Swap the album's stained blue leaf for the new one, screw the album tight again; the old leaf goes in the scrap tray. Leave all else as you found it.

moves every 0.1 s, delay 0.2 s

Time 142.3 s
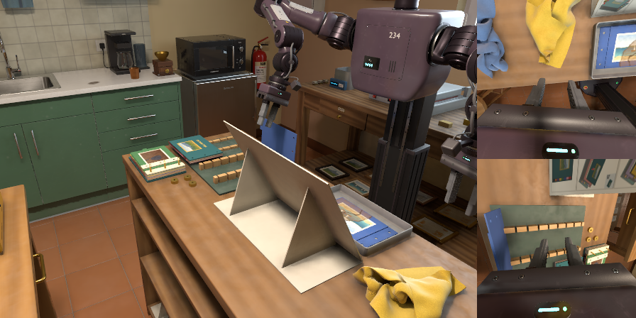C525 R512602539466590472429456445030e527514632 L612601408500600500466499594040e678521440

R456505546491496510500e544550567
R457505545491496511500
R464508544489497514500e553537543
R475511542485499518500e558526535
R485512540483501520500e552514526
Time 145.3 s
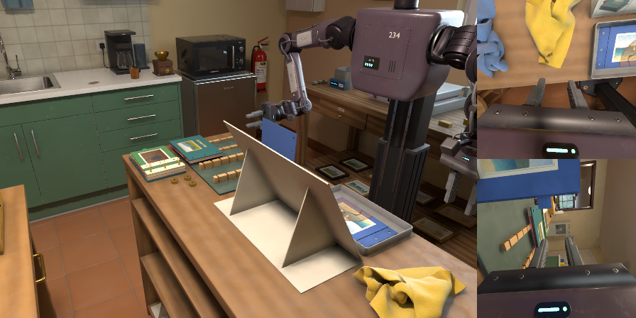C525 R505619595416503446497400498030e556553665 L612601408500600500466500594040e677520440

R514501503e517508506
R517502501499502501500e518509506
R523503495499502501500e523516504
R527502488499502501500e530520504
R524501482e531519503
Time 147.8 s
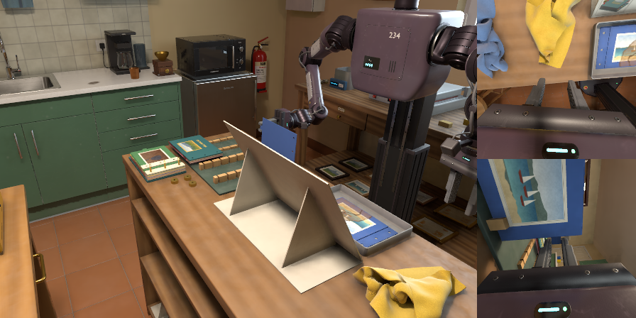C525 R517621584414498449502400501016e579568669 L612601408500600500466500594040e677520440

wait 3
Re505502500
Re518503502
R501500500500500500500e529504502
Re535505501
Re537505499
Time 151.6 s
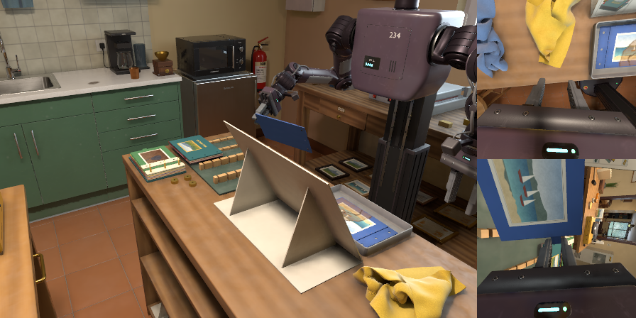C525 R512610566450560438463420453016e599587657 L612601408500600500466500594040e677520440

R513502485509504491500e430484497
R510501490506503492500e439480495
R509501491505502493500e445480489
R509502491506502493500e449483483
R509501490506502493500e451482478
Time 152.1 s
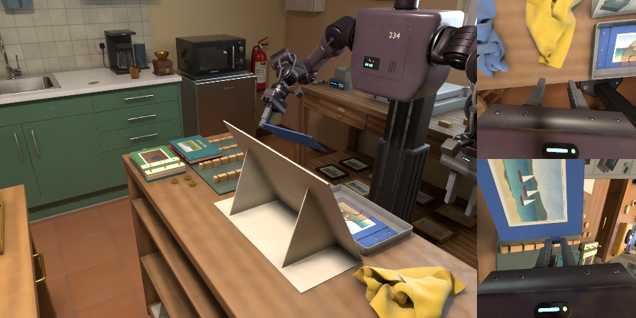C525 R519612555460580454446439442016e563579655 L612601408500600500466500594040e677521440

R508501490505502494500e454476478
R508500489504502495500e458472480
R507500493504502495500e464468481
R508500494504502495500e469468481
R507500494504502495500e473469480
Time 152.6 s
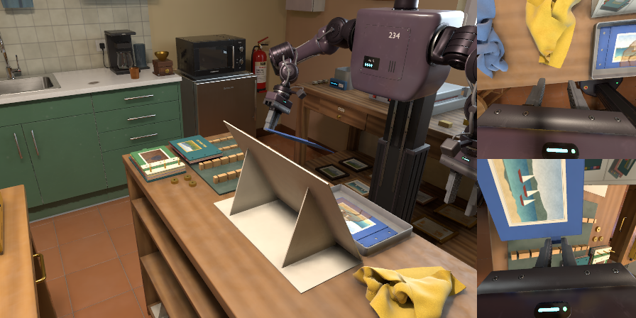C525 R523613550466587464438451439016e543569646 L612601408500600500466500594040e677521440

R506500493504501495500e476470480
R506500493504501495500e480473478
R506500493504502495500e483477477
R507499493504502495500e485479477
R509500490505502494500e485477470
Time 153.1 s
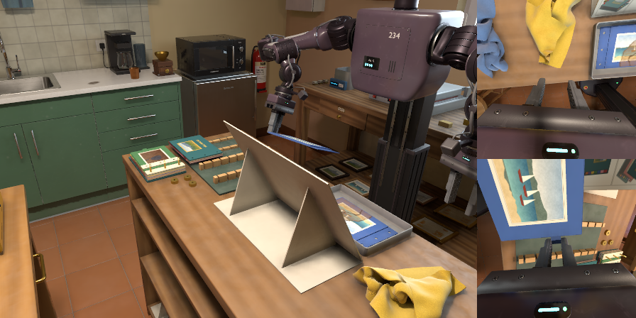C525 R526614546474593474431463437016e527550634 L612601408500600500466500594040e677520440

R516501480508504491500e482472448
R522501470511505489500e483470432
R525501461509505491500e490469427
R528501454505505493500e501467429
R530501453503505494500e509466433
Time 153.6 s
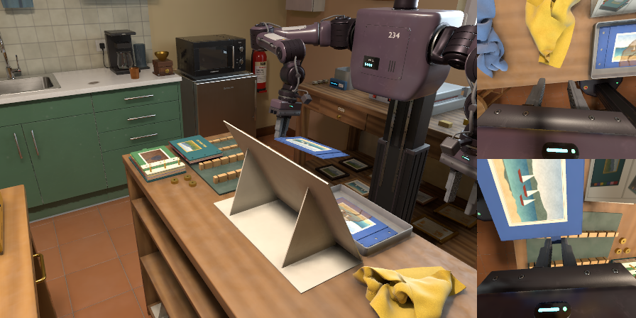C525 R534615534487599490423484439016e519534604 L612601408500600500466500594040e677520440

R530501454502505495500e517468436
R529501454502505496500e523475439
R528502455502505495500e525490445
R523501462501504496500
R516501474500503497500
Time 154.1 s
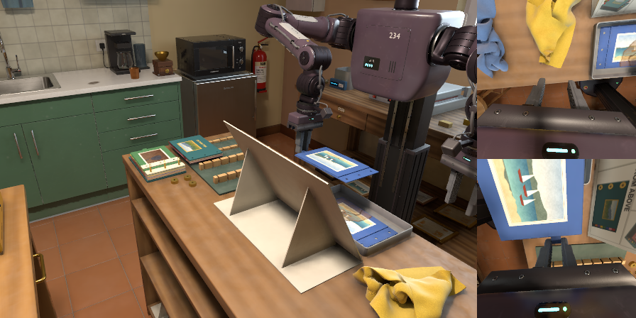C525 R550616507496600498416496446016e528520569 L612601408500600500466500594040e678521440

R509500488
hold
hold
hold
hold
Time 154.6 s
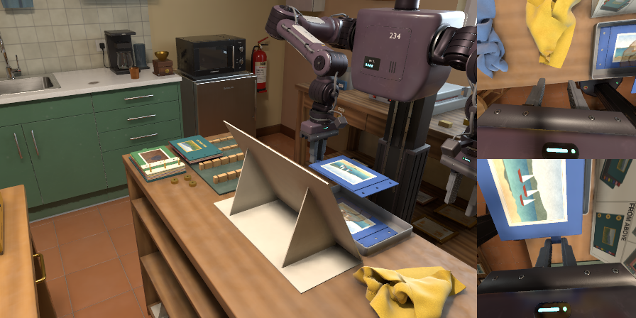C525 R556617497500600499414499450016e532522563 L612601408500600500466500594040e678521440

hold
R500499500
R500499500
hold
hold
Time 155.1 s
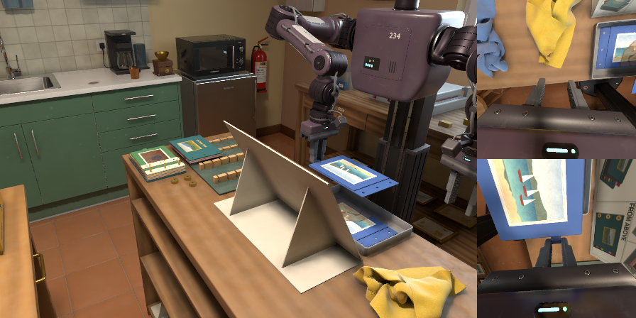C525 R556617496500600499414499450016e532522563 L612601407500600500466499594040e678521440

hold
B500499500
B499495501
R500499502500500499500 B498490502
B498484504
B497478505
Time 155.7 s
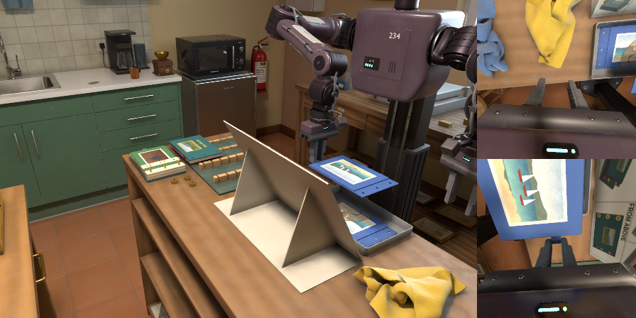C525 R556617497500600500414499449016e531522564 L612601408500600501466499594040e677521442

B496473506
B495468507
B494463508
B493458509
B493454510
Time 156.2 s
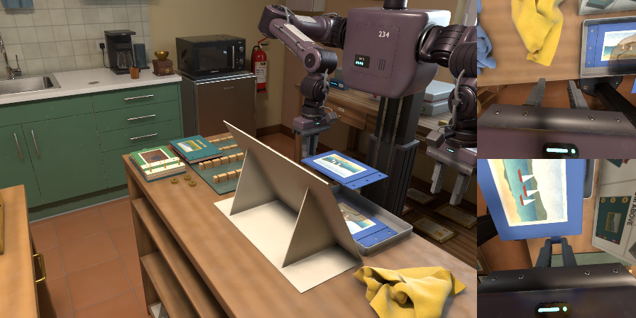C525 R551617507500600500415500448016e526522573 L609601420500600500464500593040e674521453

B493450511
B492446512
B492442513
B491439513
B491436514
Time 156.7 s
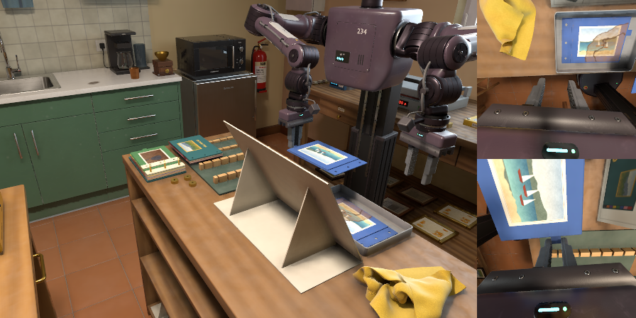C525 R541617527500600500417500444016e513522592 L603601442500600500460499592040e666521479

B490434515
B490432515
B490431515
B490430516
B490429516
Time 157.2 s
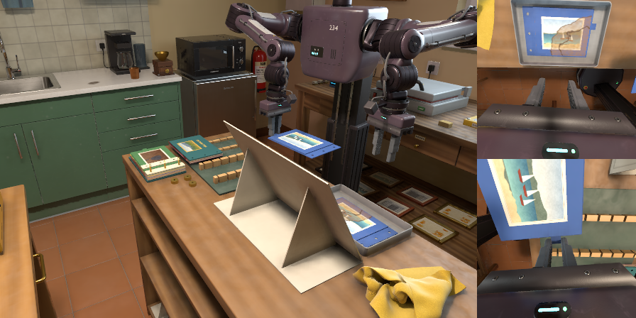C525 R527617554500600500420500440016e495522617 L593601473500600500455500589040e654521512

B490429516
B490429516
B490430515
B490431515
B490433515
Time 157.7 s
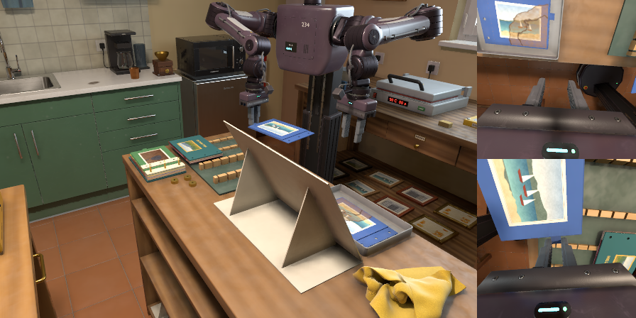C525 R507617585500600500424500434016e469522648 L579601509500600500449500586040e636521556

B490435514
B491438514
B492440513
B492443513
B492447512
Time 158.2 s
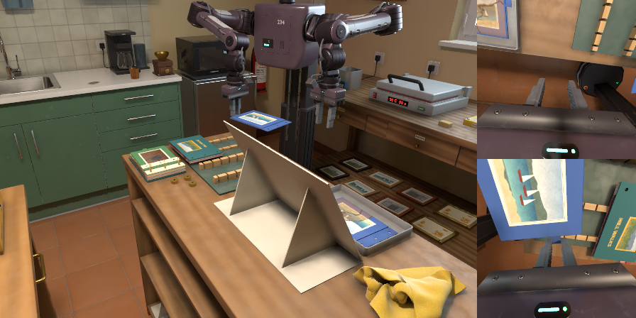C525 R489617611500600500428500430016e448522671 L565601538500600500444500583040e619521588

B493451511
B493456509
B494460509
B495465508
B495470507
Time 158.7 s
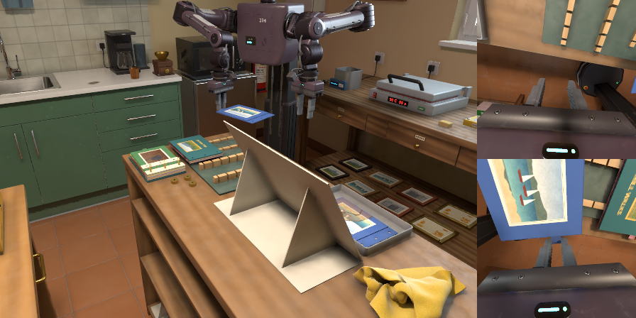C525 R476617628500600500431500428016e435522684 L554601558500600500441500581040e608521607

B496476505
B497481504
B498486503
B499491502
hold
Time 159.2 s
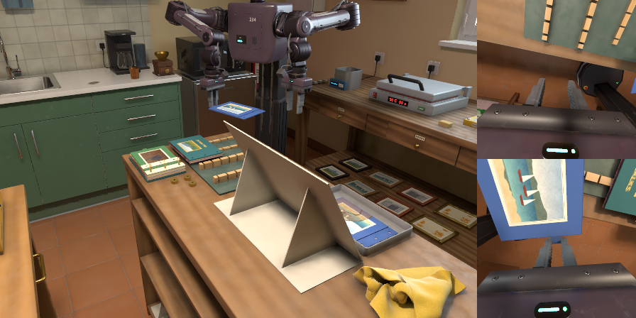C525 R467617638500600500433500426016e424522694 L547601571500600500439500579040e600521622

hold
hold
hold
hold
hold
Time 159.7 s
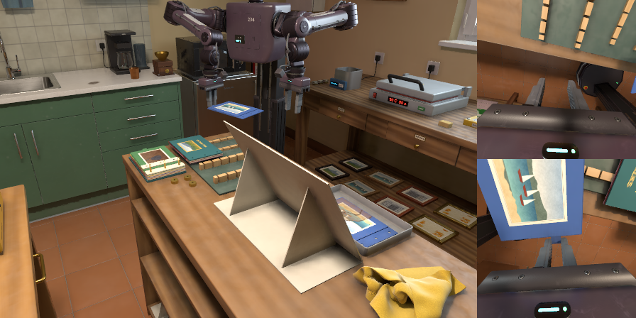C525 R466617639500600500433500426016e423522694 L547601571499600500439499579040e599521622

hold
hold
hold
hold
B503498502
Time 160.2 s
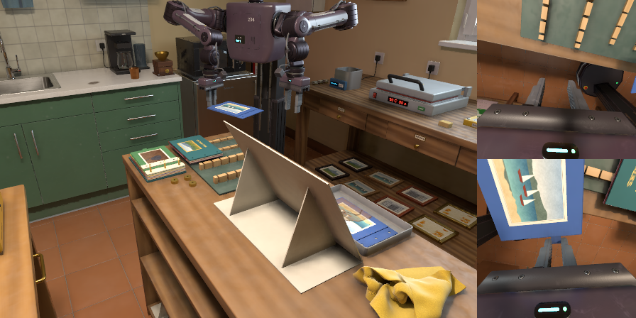C525 R466617639500600500433500426016e423522695 L546601572500600500439500579040e599521622

B509494504
B515489507
B521485510
B526482513
B531479515
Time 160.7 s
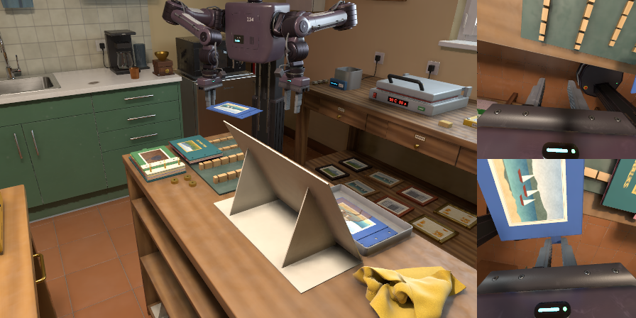C525 R462617636500600500434500425016e417522690 L544601570499600500438499578040e594520621

B535476517
B539473519
B542471521
B544470522
B546468523
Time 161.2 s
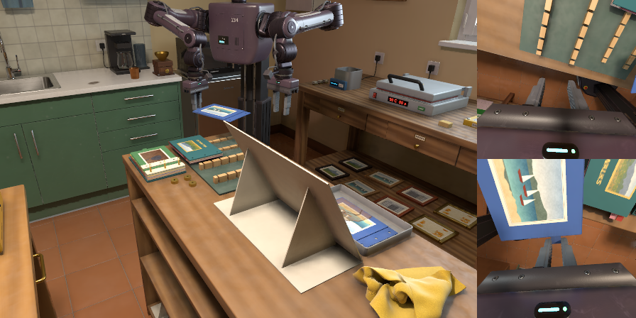C525 R448617626500600500439500421016e402522679 L534601565499600500433499574040e582521619

B548467524
B550467524
B549467524
B548467524
B546468523
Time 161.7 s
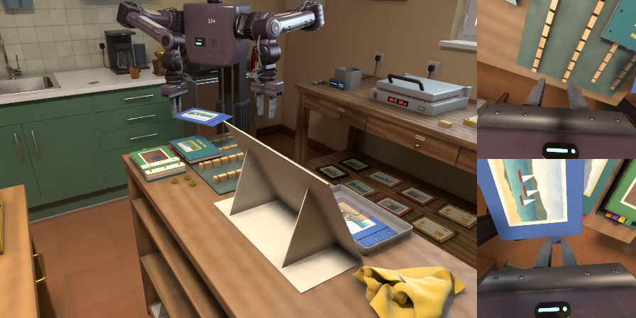C525 R426617607500600500447500415016e372522652 L517601554500600500426500567040e558521613

L500498503 B544470521
B541472520
B538474519
B534477517
B529480514
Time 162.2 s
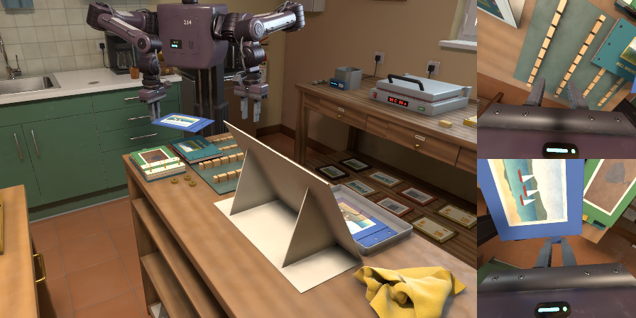C525 R410617591501600500454500411016e355522634 L505601545500600500421500562040e544521608

B524483512
B518487510
B513491507
B507495503
hold
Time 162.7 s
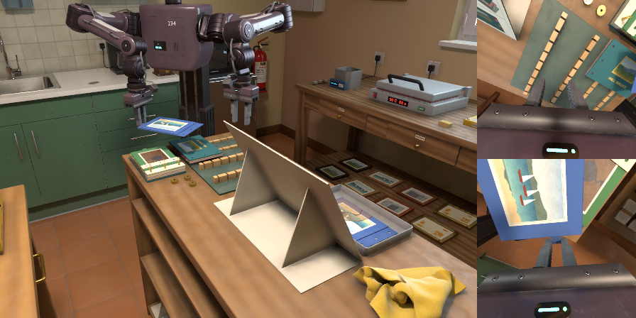C525 R400617578501600500459500409016e343522618 L497601538500600500418500557040e532521603

hold
R493502508500508500500e497496502 L483504501500503500500
R485506515500516500500e487496506 L465509498500507500500
R479508518500521499500e480503508 L453512496500510499500
R477509519500523499500 L446513495500511499500
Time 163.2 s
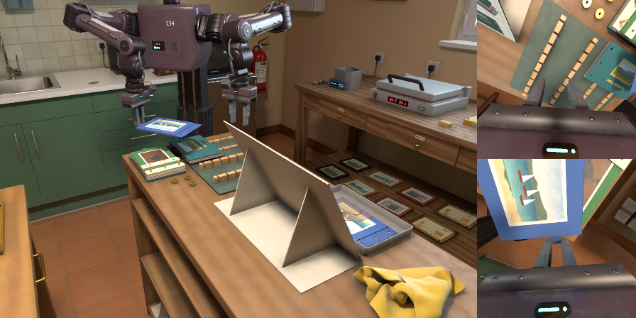C525 R398618580500600500451500413016e339520619 L493602538499600500420499560040e528519599

R479509520500523499500 L445514496500511500500
R482509521500522500500 L447515497499511501500
R487512517500517500500 L449515497499511501500
R491515512500512500500 L449516497499511500500e457501477
R495510506 L448519499500510500500e454503479
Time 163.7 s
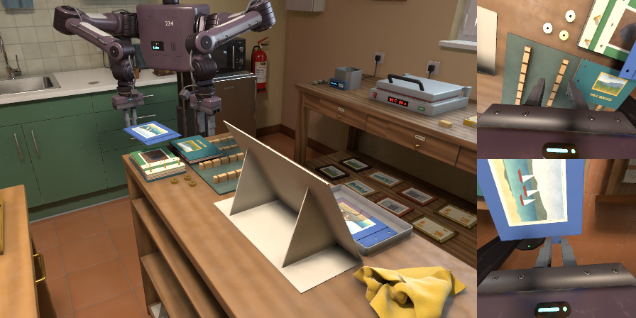C525 R387623589500600500421500438016e329525624 L466610535500600500432500574040e514518587

L448521502500509500500
R499499501500500500500 L451524507
L455526510
L465523511
L475517509
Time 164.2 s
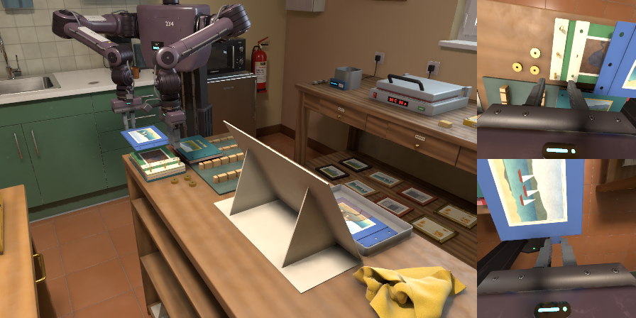C525 R385627591500600500415500447016e326528625 L437622535501600500445500584040e491522577

L487508505
hold
hold
L501499501
hold
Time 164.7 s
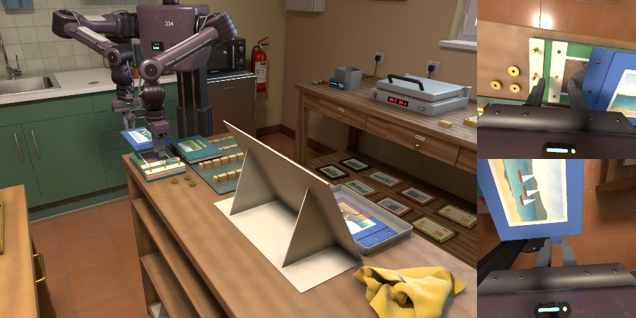C525 R385627592500600500415500447016e327528625 L426630538500600500445500584040e482527575

L500499501500501500500
L500502501500501500503
L500508502
L500513502e493504499
L500514502500501500495e491506499
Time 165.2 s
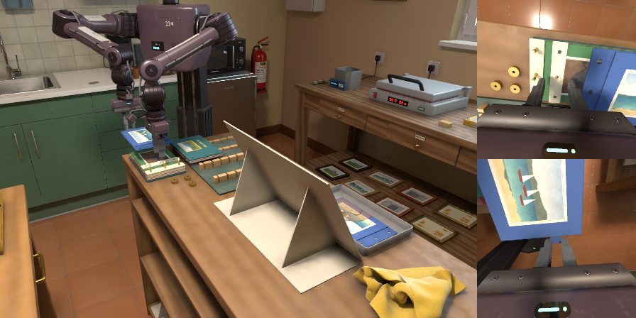C525 R385627592500600500415500447016e327528625 L426631538500600500446500584040e482528575

Re502498499 L500511502
L500508502
L500506501499500500505
L500505502
L500503502
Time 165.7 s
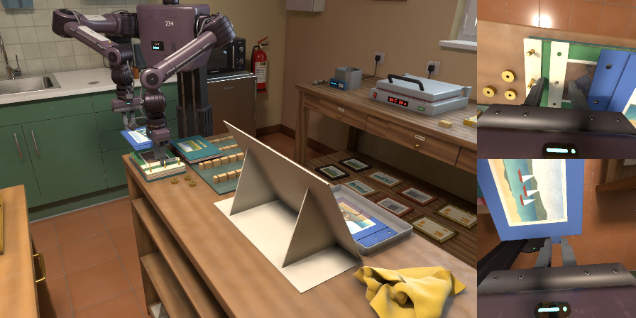C525 R385627591500600500415500447016e327527624 L426638538500600500447500585038e480530574

hold
L500499501
L500499501500500500482
hold
hold
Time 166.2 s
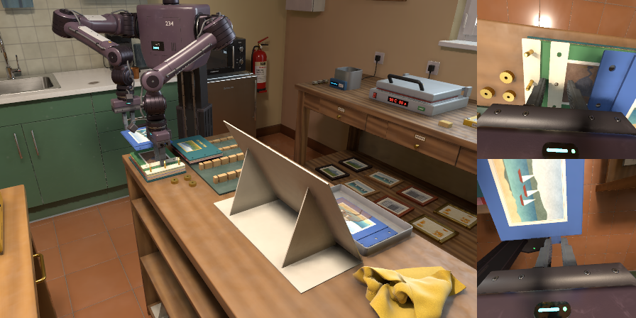C525 R385627592500600500415500447016e327527624 L426639538500600500447500585031e480531574

hold
hold
L500499501500500500504
hold
hold
L500499502
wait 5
L499499501
hold
hold
L500499501
